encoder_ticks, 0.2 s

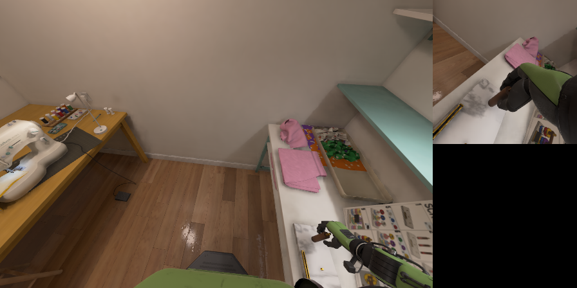R joints -54 73 104 -11 69, 283 -433 866, 0 0 -100, 100 9 0, 22, tips 15 28 125, 24 65 125, 6 65 126, -10 40 66. Torso joints 823. Base. Head 5 48. Camera 129 6 1576, 67 6 -74, 9 -100 0
1430,2880,3229,1928,2833,22,15,28,125,24,65,125,6,65,126,-10,40,66,823,0,0,2048,2104,2594

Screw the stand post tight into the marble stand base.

1430,2880,3229,1928,2833,11,16,41,121,23,58,123,6,59,123,-10,40,64,823,0,0,2048,2105,2596
